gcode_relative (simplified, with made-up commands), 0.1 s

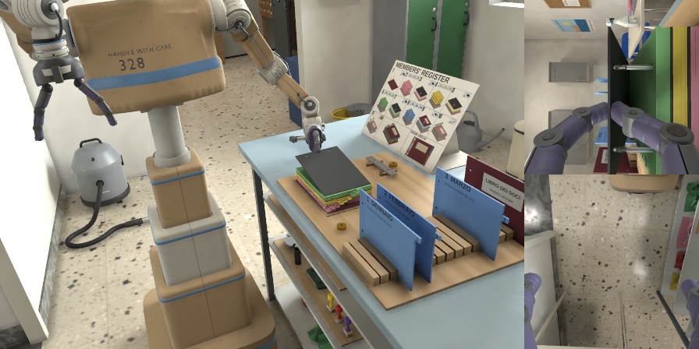R 470 -216 394, 0 0 -100, 0 100 0, 126, tips 0 -74 146, 0 74 147. L 271 432 95, 93 -37 2, 0 -4 -100, 0, tips 0 5 144, 0 -7 146. Base. Camera 1414 -108 679, -85 26 -46, 34 94 -10

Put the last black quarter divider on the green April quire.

T2 G91 G1 X-0.4 Y0.5 Z-2.0
